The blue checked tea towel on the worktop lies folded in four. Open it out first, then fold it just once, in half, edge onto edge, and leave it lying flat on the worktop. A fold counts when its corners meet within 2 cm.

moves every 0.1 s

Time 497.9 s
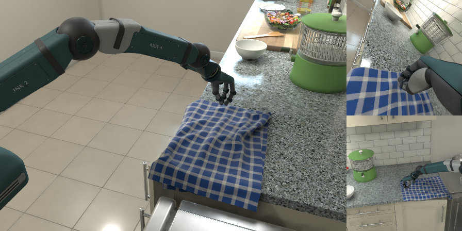C533 R541642491507600498583495556009t515537624i522560626m503562625e443565429

R494490506496492496500i499517500m501515500
R494492506496492496500
R494492506496492495500
R494492505496492496500
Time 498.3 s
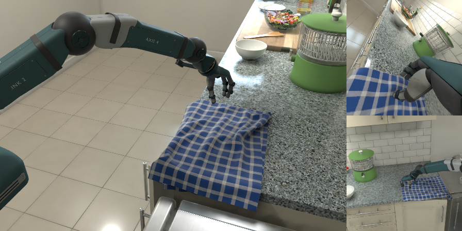C533 R539638493514599494575494566045t515517625i521577626m504576625e441562430

R494493505496493496500m500501500
R495496505496493496500
R494499506496492496500
R494501506496492496500
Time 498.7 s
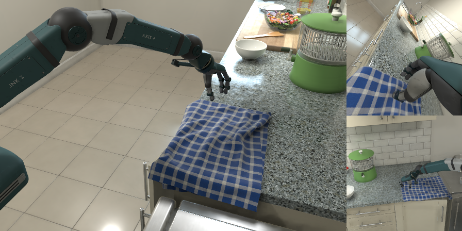C533 R537637495520597490567493574046t515516625i521577626m504577625e439560430

R493501505496492496500
R493502504496493496500
R493502504496492496500
R493502504496492496500
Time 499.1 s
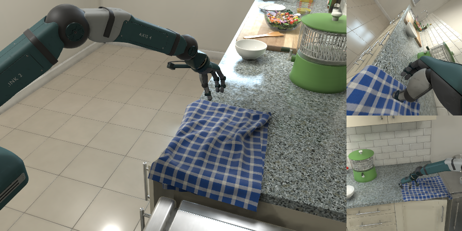C533 R534637497527595487559494581046t515516625i521577626m504577625e438558431

R494501505496492496500
R494501505496492496500
R494502505496492496500
R494502505496492496500
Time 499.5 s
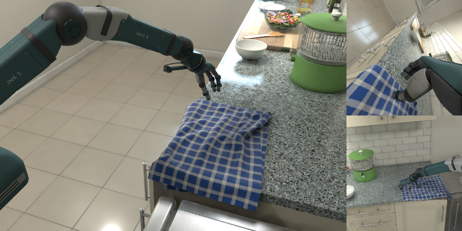C533 R532638499535593485549496587046t515516625i521577626m504577625e436557432

R493501505496493496500
R493501505496493496500
R493501505496492496500
R493502505496492496500
